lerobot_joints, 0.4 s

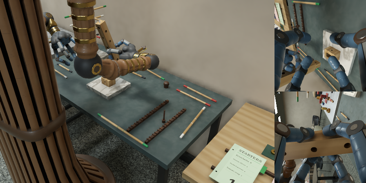R joints 16 -8 -6 84 83 -90 113, 490 -22 1016, 14 98 -11, -61 0 -79, 43, tips 0 -30 176, 29 -9 175, -2 32 176, -29 13 174. L joints -20 -21 29 109 59 -103 -56, 340 151 985, -13 -76 -64, -62 57 -54, 60, tips 0 40 179, 40 0 179, 0 -39 179, -40 0 179. Torso joints 657. Camera -573 -857 1657, 70 44 -56, 53 -84 1
{"right_j1.pos": 15.8, "right_j2.pos": -7.7, "right_j3.pos": -5.6, "right_j4.pos": 84.1, "right_j5.pos": 82.6, "right_j6.pos": -90.2, "right_j7.pos": 113.5, "right_grip.pos": 22, "right_thumb_x.pos": 0.0, "right_thumb_y.pos": -30.3, "right_thumb_z.pos": 176.1, "right_index_x.pos": 29.0, "right_index_y.pos": -8.8, "right_index_z.pos": 175.0, "right_middle_x.pos": -1.7, "right_middle_y.pos": 32.2, "right_middle_z.pos": 175.9, "right_ring_x.pos": -29.0, "right_ring_y.pos": 13.3, "right_ring_z.pos": 174.5, "left_j1.pos": -20.0, "left_j2.pos": -21.4, "left_j3.pos": 29.1, "left_j4.pos": 109.4, "left_j5.pos": 59.0, "left_j6.pos": -103.1, "left_j7.pos": -56.0, "left_grip.pos": 31, "left_thumb_x.pos": 0.0, "left_thumb_y.pos": 40.1, "left_thumb_z.pos": 178.6, "left_index_x.pos": 39.5, "left_index_y.pos": 0.0, "left_index_z.pos": 178.9, "left_middle_x.pos": 0.0, "left_middle_y.pos": -39.4, "left_middle_z.pos": 178.7, "left_ring_x.pos": -39.7, "left_ring_y.pos": 0.0, "left_ring_z.pos": 178.7, "t1.pos": 657.0}

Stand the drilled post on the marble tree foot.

{"right_j1.pos": 15.2, "right_j2.pos": -8.6, "right_j3.pos": -8.0, "right_j4.pos": 80.6, "right_j5.pos": 88.7, "right_j6.pos": -87.8, "right_j7.pos": 120.1, "right_grip.pos": 14, "right_thumb_x.pos": -3.0, "right_thumb_y.pos": -5.0, "right_thumb_z.pos": 161.5, "right_index_x.pos": 0.1, "right_index_y.pos": 19.9, "right_index_z.pos": 155.6, "right_middle_x.pos": 19.7, "right_middle_y.pos": -1.8, "right_middle_z.pos": 153.0, "right_ring_x.pos": -0.7, "right_ring_y.pos": -20.4, "right_ring_z.pos": 155.4, "left_j1.pos": -20.0, "left_j2.pos": -21.4, "left_j3.pos": 29.1, "left_j4.pos": 109.3, "left_j5.pos": 59.0, "left_j6.pos": -103.1, "left_j7.pos": -56.0, "left_grip.pos": 31, "left_thumb_x.pos": 0.0, "left_thumb_y.pos": 40.0, "left_thumb_z.pos": 178.6, "left_index_x.pos": 40.2, "left_index_y.pos": 0.0, "left_index_z.pos": 178.6, "left_middle_x.pos": 0.0, "left_middle_y.pos": -39.4, "left_middle_z.pos": 178.8, "left_ring_x.pos": -39.4, "left_ring_y.pos": 0.0, "left_ring_z.pos": 178.8, "t1.pos": 657.1}
